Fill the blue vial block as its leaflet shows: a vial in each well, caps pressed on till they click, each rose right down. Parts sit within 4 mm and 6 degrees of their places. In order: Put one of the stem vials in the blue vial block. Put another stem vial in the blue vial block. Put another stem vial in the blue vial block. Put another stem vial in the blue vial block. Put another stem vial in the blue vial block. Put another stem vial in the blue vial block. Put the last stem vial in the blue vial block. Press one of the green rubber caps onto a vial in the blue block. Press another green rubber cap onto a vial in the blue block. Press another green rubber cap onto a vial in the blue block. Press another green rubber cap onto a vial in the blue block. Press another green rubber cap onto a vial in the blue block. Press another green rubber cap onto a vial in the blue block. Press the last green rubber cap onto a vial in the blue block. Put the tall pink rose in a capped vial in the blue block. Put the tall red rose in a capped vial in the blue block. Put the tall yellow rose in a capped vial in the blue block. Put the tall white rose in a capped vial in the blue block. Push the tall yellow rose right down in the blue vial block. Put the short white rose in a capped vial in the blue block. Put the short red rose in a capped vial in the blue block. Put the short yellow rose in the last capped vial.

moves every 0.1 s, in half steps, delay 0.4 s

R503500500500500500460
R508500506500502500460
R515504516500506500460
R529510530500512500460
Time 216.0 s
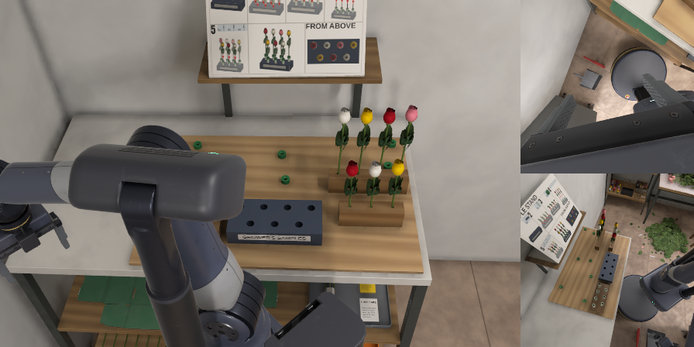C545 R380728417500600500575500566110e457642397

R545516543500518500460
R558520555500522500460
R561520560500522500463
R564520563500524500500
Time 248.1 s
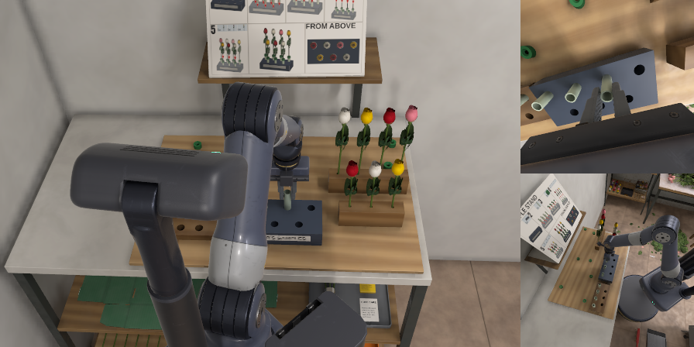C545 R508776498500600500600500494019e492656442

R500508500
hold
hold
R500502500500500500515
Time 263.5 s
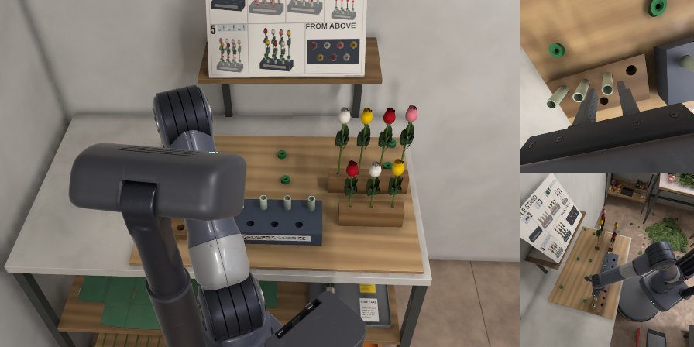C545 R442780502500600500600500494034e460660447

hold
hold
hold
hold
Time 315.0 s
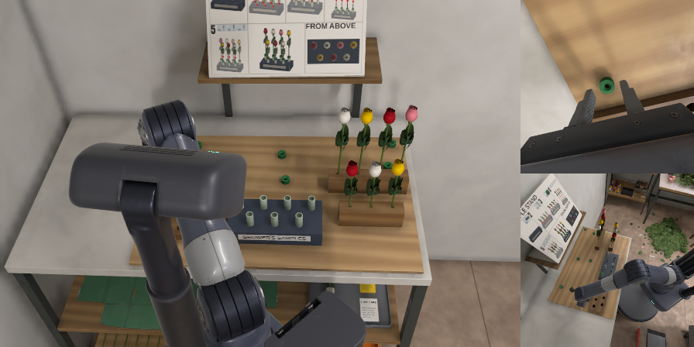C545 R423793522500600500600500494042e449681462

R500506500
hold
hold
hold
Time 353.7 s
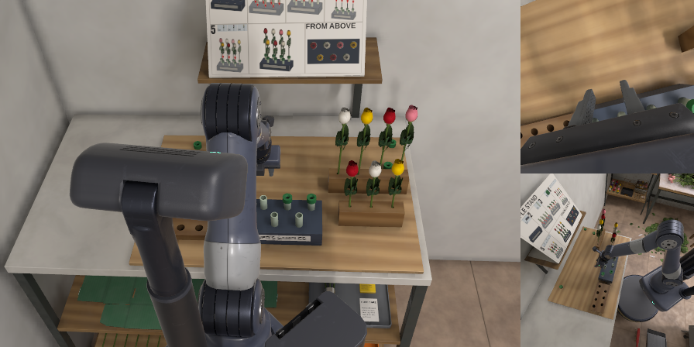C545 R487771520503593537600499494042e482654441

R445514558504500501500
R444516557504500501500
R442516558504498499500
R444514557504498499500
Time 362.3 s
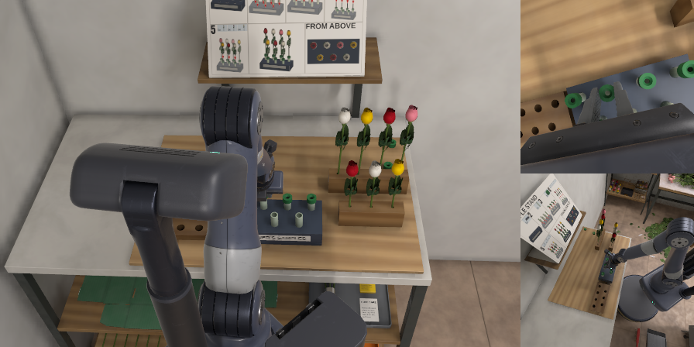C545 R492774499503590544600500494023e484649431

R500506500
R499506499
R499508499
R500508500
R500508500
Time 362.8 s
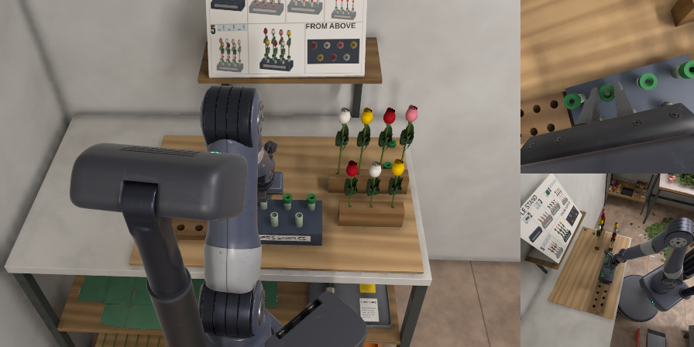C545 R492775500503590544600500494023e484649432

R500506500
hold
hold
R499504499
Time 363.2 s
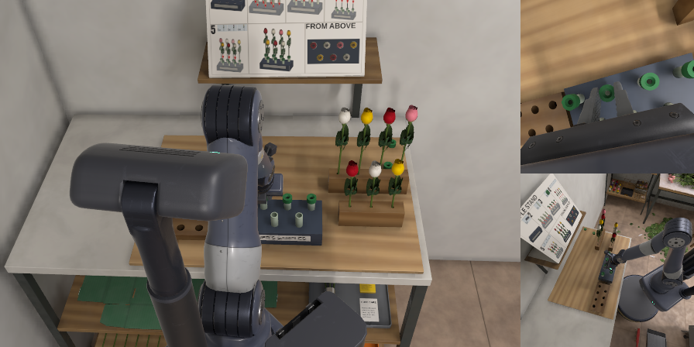C545 R492776500503590544600500494023e484650434

R499508499
R500510500
R500512500
R499514499
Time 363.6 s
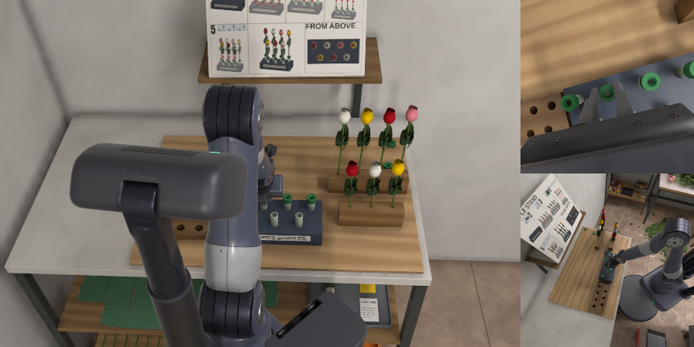C545 R492777500503590544600500494023e484650435

R499514499
hold
R499516499
hold
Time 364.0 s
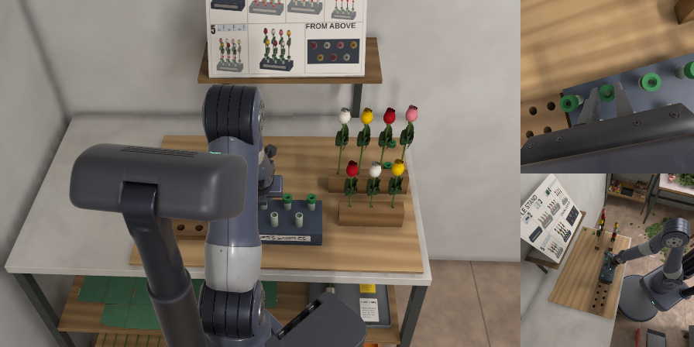C545 R492778500503590544600500494023e485651435

hold
R500510497
R500504497
R500492497
R500480497
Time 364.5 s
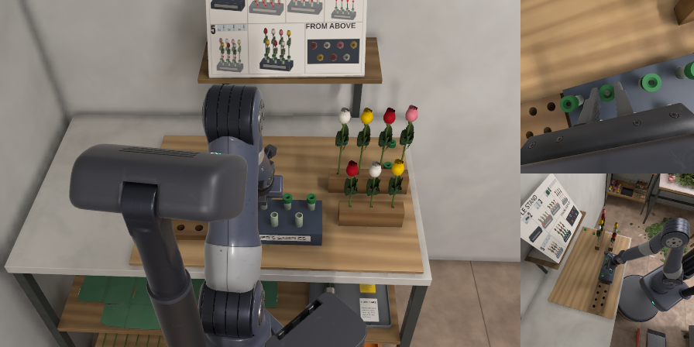C545 R492778500503589545600500494023e485651435

R500478497
R500484497
hold
hold
hold
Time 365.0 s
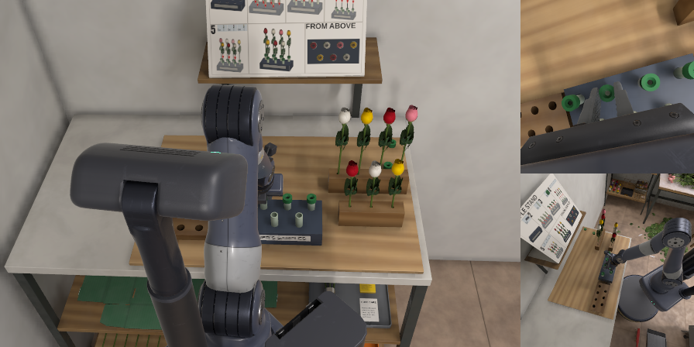C545 R492776500503590544600500494023e484650433

R500502500
R500508500
R501514499
R501518499
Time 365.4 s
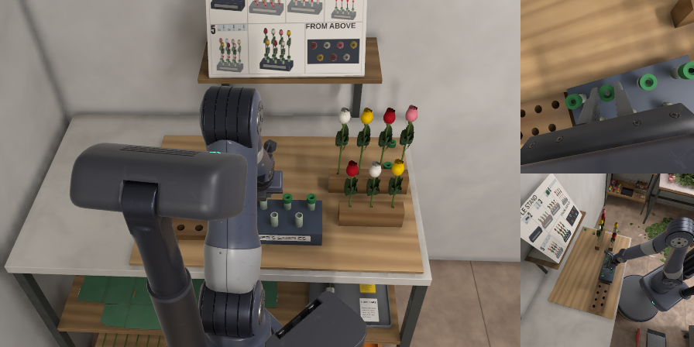C545 R492774500503590544600500494023e484649431

R500516497
R499510499
R499506499
hold
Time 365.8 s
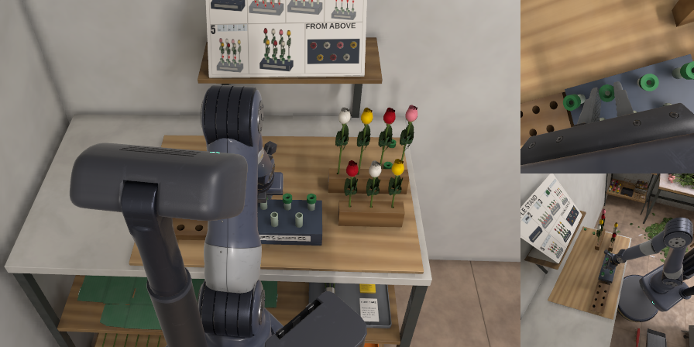C545 R492777500503590544600500494023e484650434

hold
R500504497500500500519
hold
hold
hold
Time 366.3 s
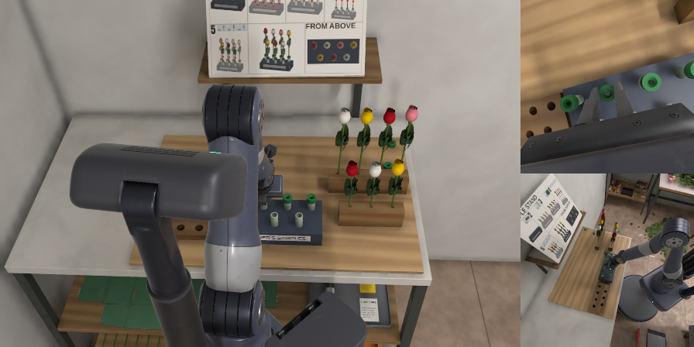C545 R492778500503590544600500494023e485651435

R500498500
hold
R500496500
R501490499
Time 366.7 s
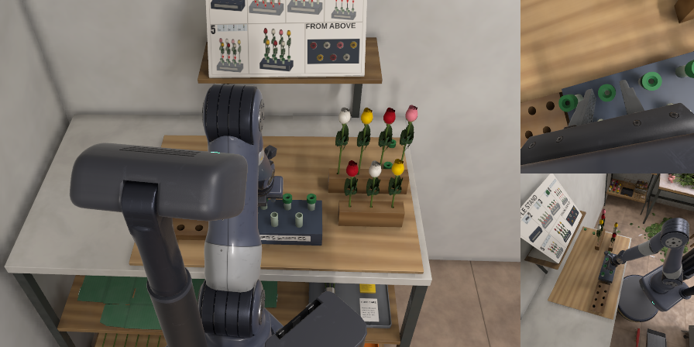C545 R492778500503590544600500494042e485651435

R501478499
R501468499
R500468500
R500474500
R500484500
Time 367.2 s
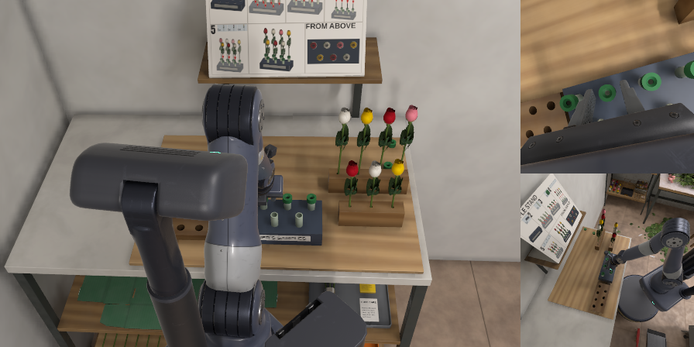C545 R492777500503590544600500494042e484650434

R500492500
hold
hold
R497496494500496500500
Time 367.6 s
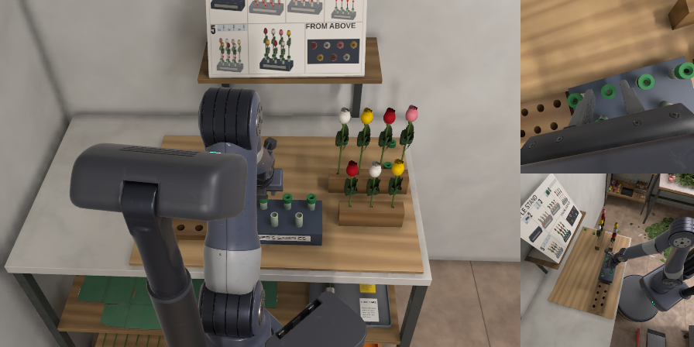C545 R492771500503590544600500494042e484647428

R496492487500490500500
R496486476500482500500
R496480467500476500500
R495476466501472501500
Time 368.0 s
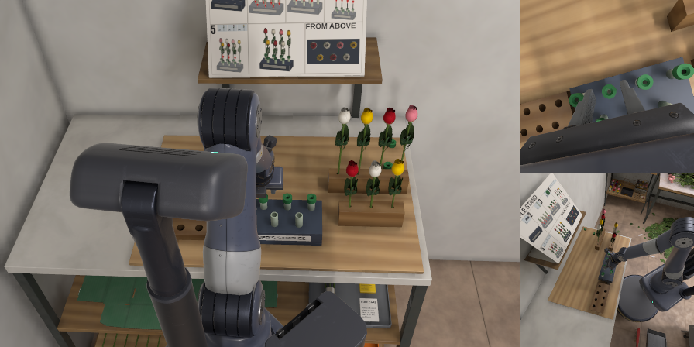C545 R492770500503590544600500494042e484647428

R494476465501470501500
R491476464503468500500
R491476464501468499500
R492476463500470500500
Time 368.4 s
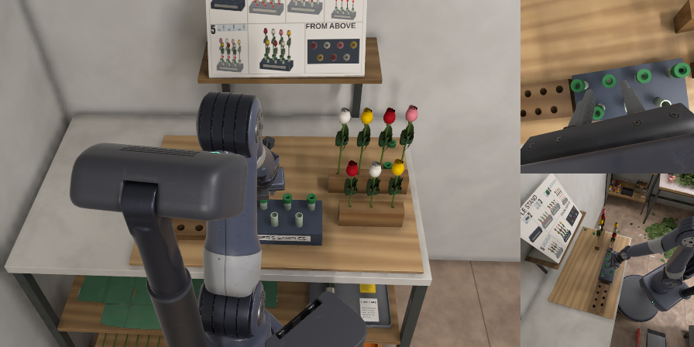C545 R491766493494590544599500512042e484644420

R489478460500470500500
R491478462501470501500
R494478462501470501500
R494478462500468500500
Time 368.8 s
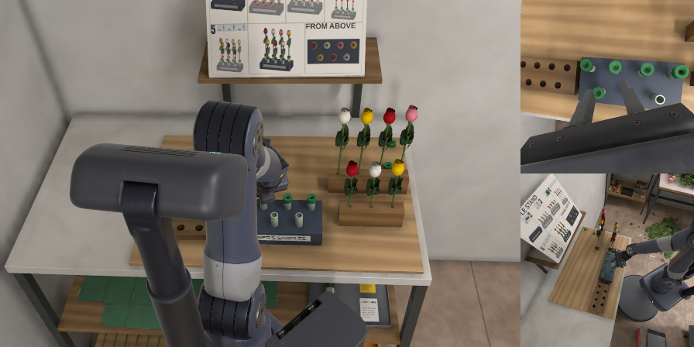C545 R489761486485589543595500532042e484642413

R492478463500470500500
R492478463500472500500
R494478465500472500500
R496484473500480500500
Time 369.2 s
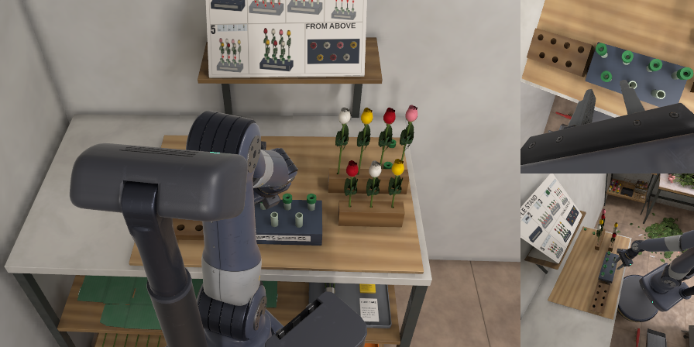C545 R488756477475588539585500553042e483640404

R499492484500488500500
hold
hold
R500498500
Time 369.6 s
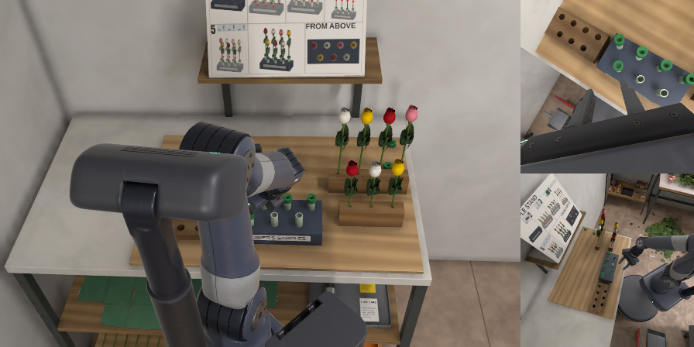C545 R486751469467588533571500571042e480640395

hold
R500500500
B497497500
B491492500
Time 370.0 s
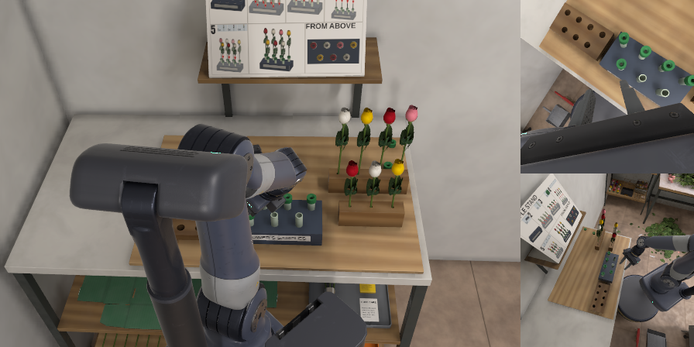C545 R486751468466588532569500572042e480640395

B485485500
B479479499
B473475499
B467470499
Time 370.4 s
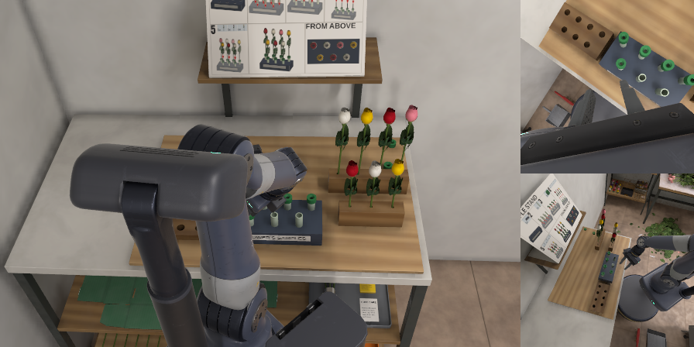C545 R487751468467588532569500572042e481640395

B463465499
B459460499
B456458499
B454456499
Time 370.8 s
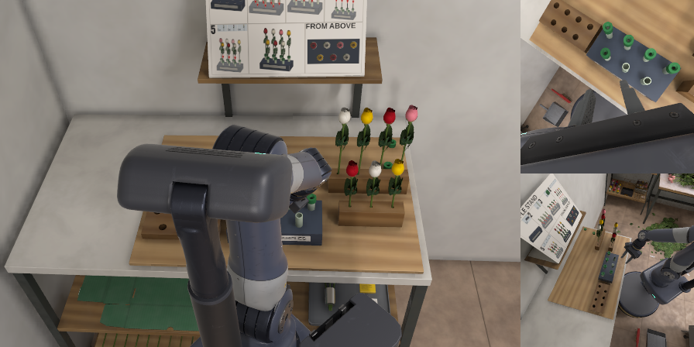C545 R501751467467588533569500572042e493640394

B451453499
B449451499
B449452499
B451453499
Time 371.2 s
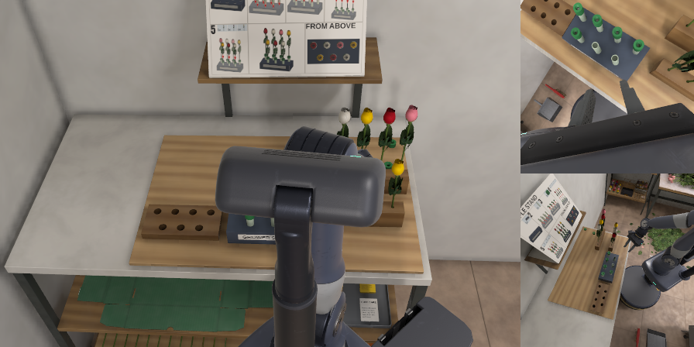C545 R527751465467588533569500572042e517640392

B451454499
B453455499
B457459499
B460462499
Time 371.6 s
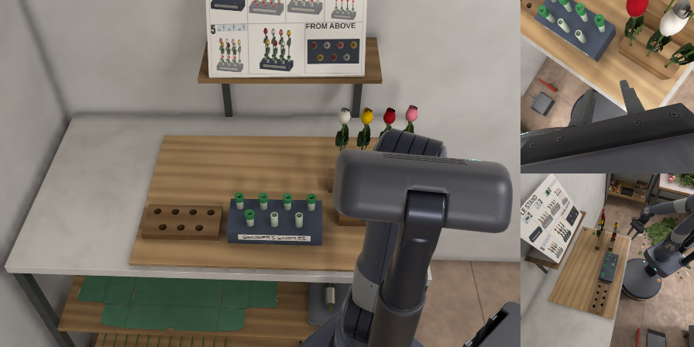C545 R558751462467588533570500572042e547640389

B464466499
B469470499
B474475499
B479480499
